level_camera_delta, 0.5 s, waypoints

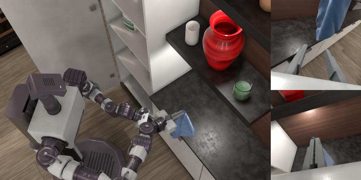R 93 1592 751, 80 26 54, 56 -1 -83, 2. L -31 1877 808, 86 47 -21, -24 0 -97, 50. Camera 2037, -8 87 49, 100 9 0

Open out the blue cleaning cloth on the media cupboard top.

R500500500500500500498 L500500500
